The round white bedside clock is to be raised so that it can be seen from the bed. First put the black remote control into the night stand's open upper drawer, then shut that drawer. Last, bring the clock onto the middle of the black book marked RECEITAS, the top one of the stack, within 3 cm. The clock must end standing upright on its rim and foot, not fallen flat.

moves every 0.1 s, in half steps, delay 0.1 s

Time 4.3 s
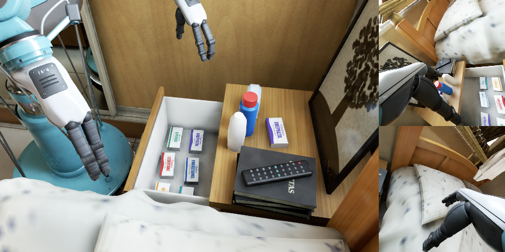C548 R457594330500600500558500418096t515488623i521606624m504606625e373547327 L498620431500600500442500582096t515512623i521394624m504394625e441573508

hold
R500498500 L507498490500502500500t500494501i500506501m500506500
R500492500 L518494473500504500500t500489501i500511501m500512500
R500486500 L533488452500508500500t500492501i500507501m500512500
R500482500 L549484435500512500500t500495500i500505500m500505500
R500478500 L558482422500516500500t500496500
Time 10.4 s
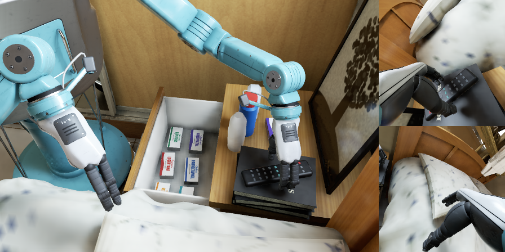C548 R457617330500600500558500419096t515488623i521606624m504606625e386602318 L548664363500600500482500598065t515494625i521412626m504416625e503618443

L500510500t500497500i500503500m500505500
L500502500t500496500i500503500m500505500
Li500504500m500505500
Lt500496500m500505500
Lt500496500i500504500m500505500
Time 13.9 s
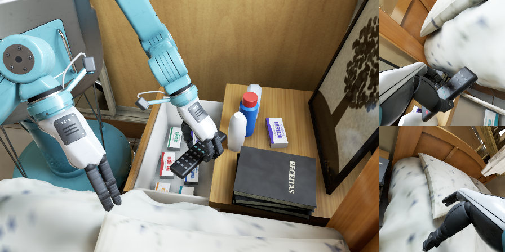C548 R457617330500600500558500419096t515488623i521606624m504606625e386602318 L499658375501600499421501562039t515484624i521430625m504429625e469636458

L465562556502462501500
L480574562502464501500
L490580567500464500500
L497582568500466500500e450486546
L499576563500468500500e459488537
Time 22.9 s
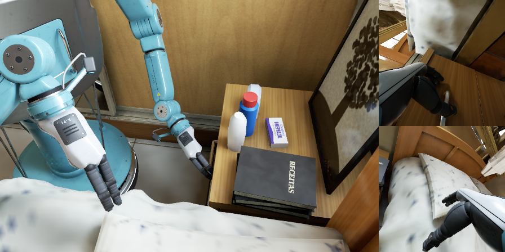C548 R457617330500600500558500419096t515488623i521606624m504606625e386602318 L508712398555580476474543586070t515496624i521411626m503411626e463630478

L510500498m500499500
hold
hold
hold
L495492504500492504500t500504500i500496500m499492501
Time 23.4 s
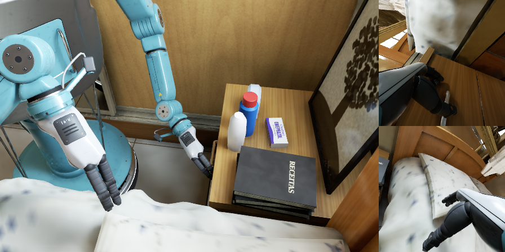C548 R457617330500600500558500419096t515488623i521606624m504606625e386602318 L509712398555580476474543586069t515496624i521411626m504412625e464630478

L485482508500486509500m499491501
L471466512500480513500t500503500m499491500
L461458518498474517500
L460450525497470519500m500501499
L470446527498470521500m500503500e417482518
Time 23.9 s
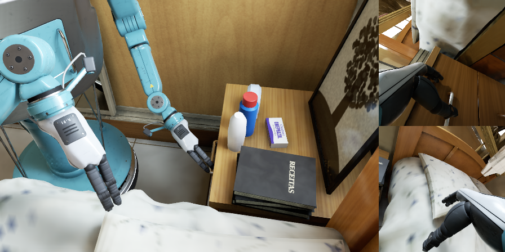C548 R457617330500600500558500419096t515488623i521606624m504606625e386602318 L501703402548587485453540579079t515500624i521407626m504403625e443629483

L484446528498470521500m501503500e464478527
L494450526498468521500e497478532
L502452528498468521500m500501500
L507452530498468521500
L511452531498470521500
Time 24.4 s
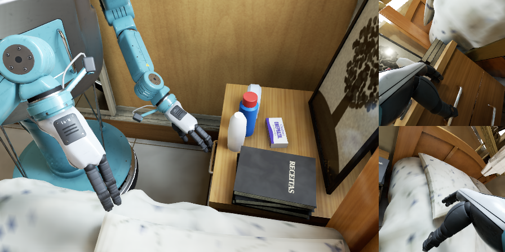C548 R457617330500600500558500419096t515488623i521606624m504606625e386602318 L500690410533594494426529560078t515500624i521407626m504406625e440623490

L513452531500470522500
L513452531500468522500
L513452531498468521500
L513450531498468521500
L517448533499470520500e516494508
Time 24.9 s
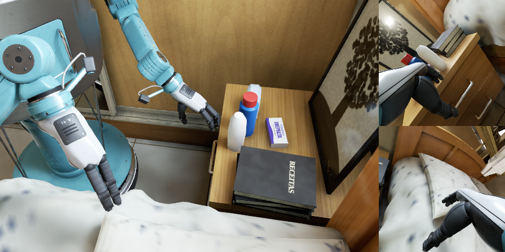C548 R457617330500600500558500419096t515488623i521606624m504606625e386602318 L502677419514599499408513536078t515500624i521407626m504406625e443620494

L522444536499470520500e523494507
L529438540498470521500e529494508
L542430541499472520500e542496506
L555426542501478516500e555494506
L570426538500488509500e563488508
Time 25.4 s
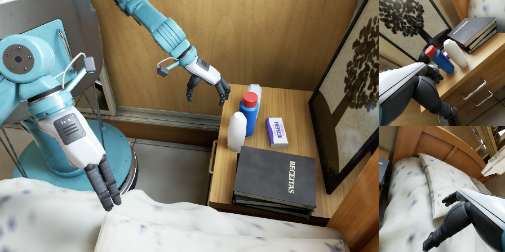C548 R457617330500600500558500419096t515488623i521606624m504606625e386602318 L511660429496600499401496512078t515500624i521407626m504406625e452619497

L579434534e567480510
L592452522502502496500
L599472512503504495500
L597494503501506494500
L585508496501508494500
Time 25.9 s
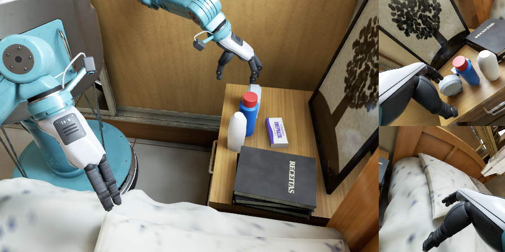C548 R457617330500600500558500419096t515488623i521606624m504606625e386602318 L534650434497600500401497513078t515500624i521407626m504406625e469615497

L564514494501506494500
L540512496500504496500
L520506497
hold
hold
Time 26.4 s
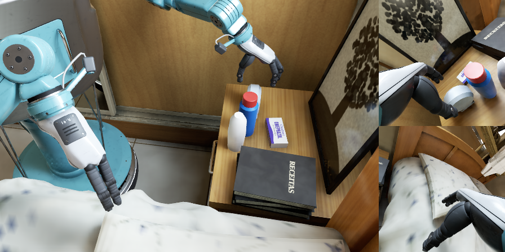C548 R457617330500600500558500419096t515488623i521606624m504606625e386602318 L544652433500600500401500517078t515500624i521407626m504406625e475615494

hold
L500520500t500495500i500504500m500505500
L500542500
L500556500t500495500i500504500m500505500
L502560501t500495500i500504500m500505500
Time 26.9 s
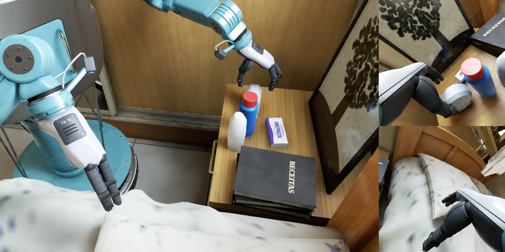C548 R457617330500600500558500419096t515488623i521606624m504606625e386602318 L544659433500600500401500517069t515495624i521411626m504411625e473617493

L502552501t500495500i500504500m500505500e491508495
L500538500t500496500i500504500m500505500
L500520500t500496500i500504500m500505500
Lt500496500i500504500m500505500
Lt500496500i500504500m500505500
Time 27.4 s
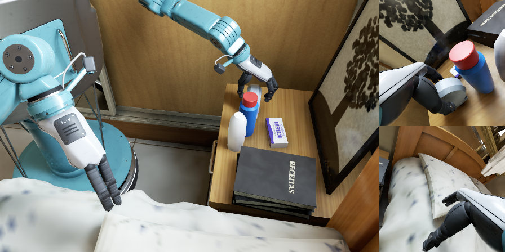C548 R457617330500600500558500419096t515488623i521606624m504606625e386602318 L544668433500600500401500517056t515489624i521417626m504419626e471618492

Lt500496500i500505500m500505500
Lt500496500i500505500m500505500
Lt500496500i500505500m500505500
Lt500496500i500505500m500505500
Lt500496500i500505500m500505500
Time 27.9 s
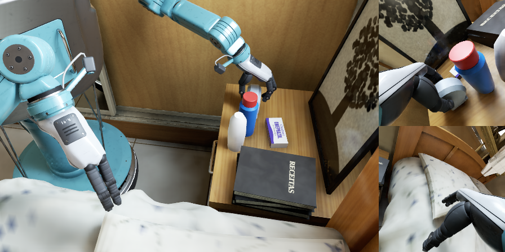C548 R457617330500600500558500419096t515488623i521606624m504606625e386602318 L544668433500600500401500517043t515483624i521424626m504427626e471618492

Lt500496500i500506500m500506500
Lt500496500i500506500m500506500
Lt500501500i500506500m500500499
Lt500498500i500501500m500502499
Lt500489498i500506498m500504498
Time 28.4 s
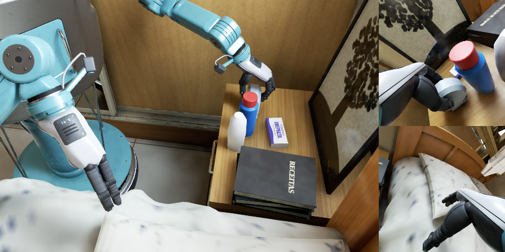C548 R457617330500600500558500419096t515488623i521606624m504606625e386602318 L544667433500600500401500517038t515483625i521431626m504430625e471618492

Lt501479496i500510497m500507498
Lt502474494i500514496m500509498
L502490501
L504470500t502475494i499515496
L509444500m501510497
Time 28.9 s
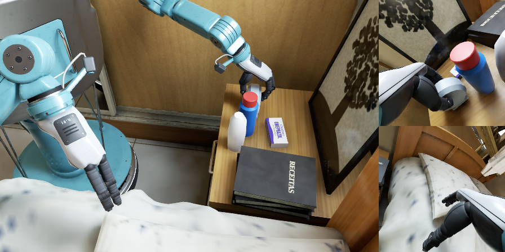C548 R457617330500600500558500419096t515488623i521606624m504606625e386602318 L545665433500600500401500517034t515481624i521431625m504431626e472617493

L513420500
L516404499
L517396497
L517392493500502500500
L518394487500506500500
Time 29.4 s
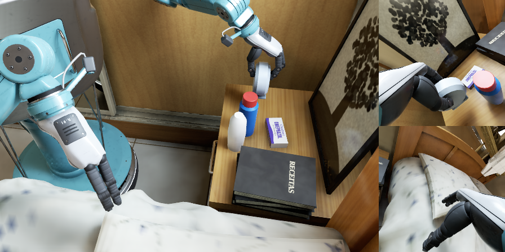C548 R457617330500600500558500419096t515488623i521606624m504606625e386602318 L549641433500600500401500517034t515481625i521432625m504431626e482611494

L515406470500512500500
L511428447502522501500e566456484
L507454429502532501500e564456481
L503476419500536500500e556460479
L499490414498538499500
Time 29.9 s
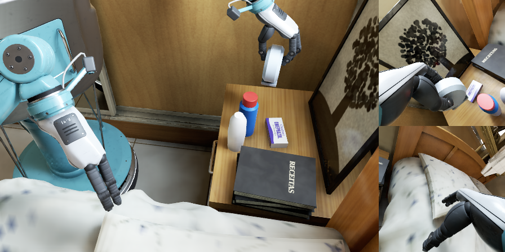C548 R457617330500600500558500419096t515488623i521606624m504606625e386602318 L551624419500600501407500538034t515481625i521432625m504431626e498600489

L497496413498538499500
L496500415498538499500
L497502413497538501500
L497500413497538501500
L498500416497538501500
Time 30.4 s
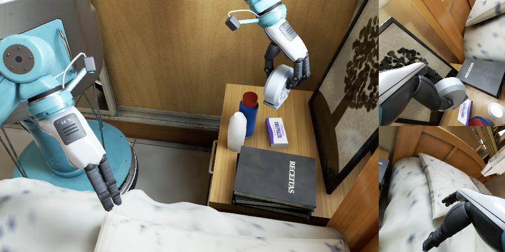C548 R457617330500600500558500419096t515488623i521606624m504606625e386602318 L551624396500600501426499567034t515481625i521432625m504431626e511589481

L500502417498536499500
L498504416498538499500
L496508419498538499500
L494516428497538501500
L496528437498538499500
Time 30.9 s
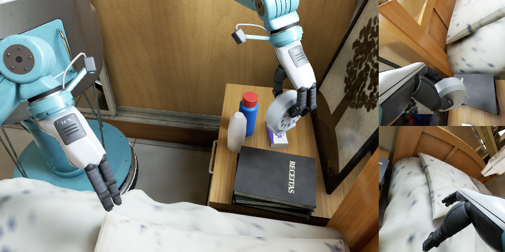C548 R457617330500600500558500419096t515488623i521606624m504606625e386602318 L550626376500600500452500588034t515481625i521432625m504431626e516595464

L497540449498538499500
L497548458500538500500
L496556469500538500500
L497562476498536499500
L497562483498532499500
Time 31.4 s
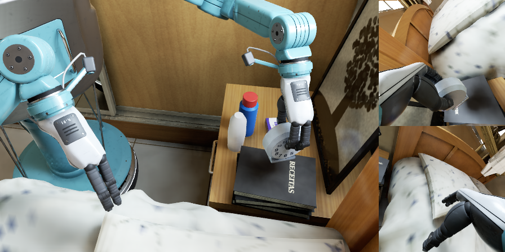C548 R457617330500600500558500419096t515488623i521606624m504606625e386602318 L549639366500600500484500599034t515481625i521432625m504431626e515601452

L498550486500526500500
L498534490500518500500
L498518495500510500500
hold
L500500500
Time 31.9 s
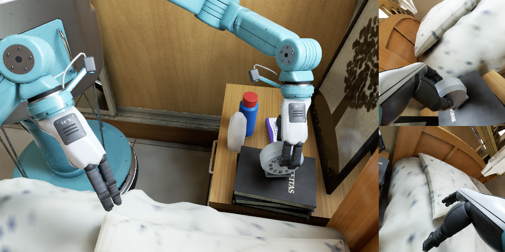C548 R457617330500600500558500419096t515488623i521606624m504606625e386602318 L549648363500600500499500600034t515481625i521432625m504431626e514604448

hold
hold
L500508500
L500514500
L500518500
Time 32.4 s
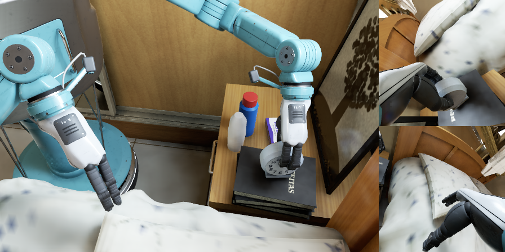C548 R457617330500600500558500419096t515488623i521606624m504606625e386602318 L549649363500600500499500600034t515481625i521432625m504431626e514604448

L500514500
hold
L500502500
hold
hold
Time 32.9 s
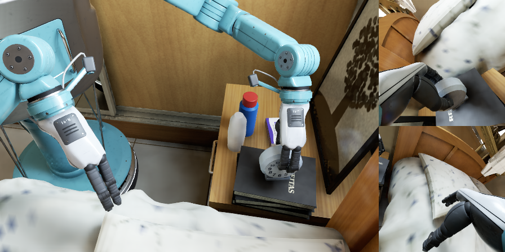C548 R457617330500600500558500419096t515488623i521606624m504606625e386602318 L549651363500600500499500600034t515481625i521432625m504431626e513605448

Lt501487498i500507499m500505499
Lt499500500i500501500m500501500
Lt500501500i500499500m500499500
Lt500501500i500498500m500498500
Lt500501500i500498500m500497500
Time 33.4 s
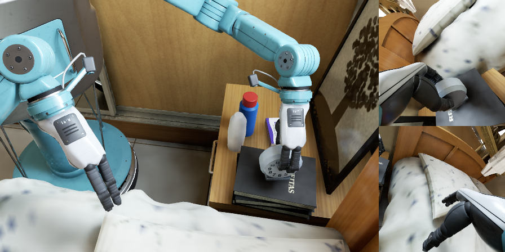C548 R457617330500600500558500419096t515488623i521606624m504606625e386602318 L549651363500600500499500600038t516483625i521430626m504430626e513605448

Lt500502500i500497500m500497500
Lt500508500i500491500m500490500
Lt500511500i500486500m500486500
L500500500t500515499i500483499m500483499
Li500486499m500487499
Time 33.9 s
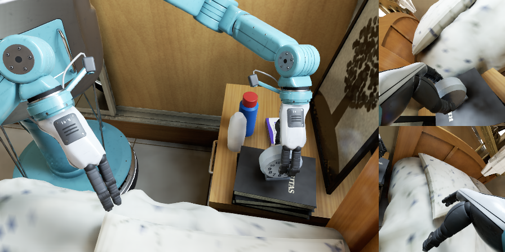C548 R457617330500600500558500419096t515488623i521606624m504606625e386602318 L549651364500600500499500600064t515494625i521415626m504415626e513605448

Lt500506500i500492500
hold
Li500499500
hold
L500490500
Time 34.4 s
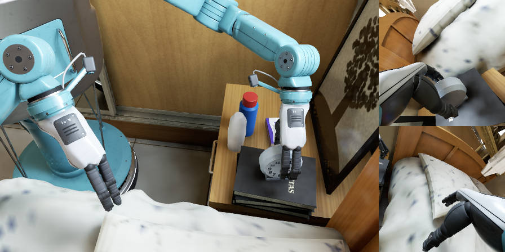C548 R457617330500600500558500419096t515488623i521606624m504606625e386602318 L549651364500600500499500600078t515500625i521407625m504407625e513605448

L500470500
L500448500
L500430500
L500420509
L497416523
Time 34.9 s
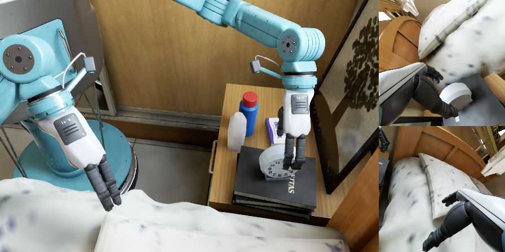C548 R457617330500600500558500419096t515488623i521606624m504606625e386602318 L549637364500600500499500600078t515500625i521407625m504407625e516600449

L495422540
L493430553500502500500
L494448551
L496464538
L497480523
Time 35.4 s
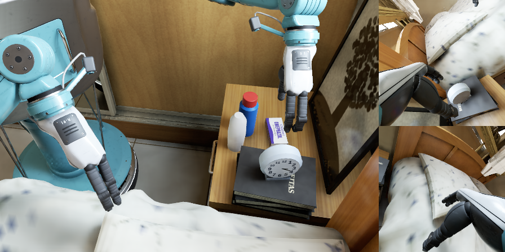C548 R457617330500600500558500419096t515488623i521606624m504606625e386602318 L547621375500600500499500600078t515500625i521407625m504407625e518593460

hold
hold
hold
hold
hold
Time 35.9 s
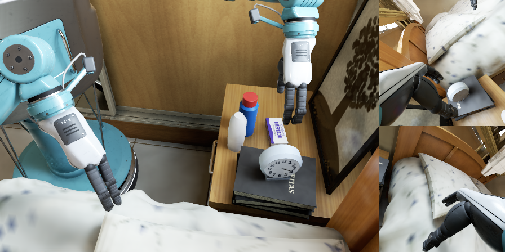C548 R457617330500600500558500419096t515488623i521606624m504606625e386602318 L547620377500600500499500600078t515500625i521407625m504407625e518592461

hold
hold
hold
hold
hold
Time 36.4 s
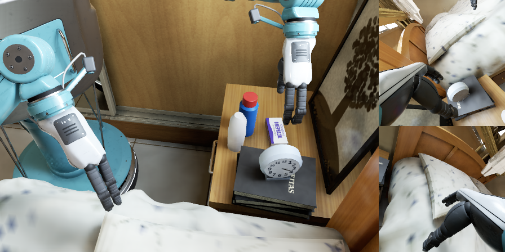C548 R457617330500600500558500419096t515488623i521606624m504606625e386602318 L547620376500600500499500600078t515500625i521407625m504407625e518592461

hold
hold
hold
hold
hold
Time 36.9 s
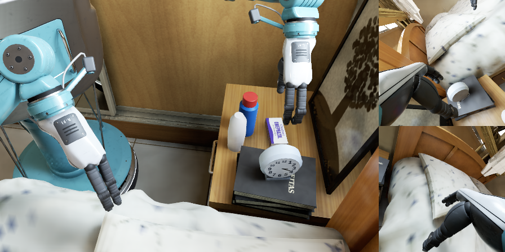C548 R457617330500600500558500419096t515488623i521606624m504606625e386602318 L547620376500600500499500600078t515500625i521407625m504407625e518592461

done
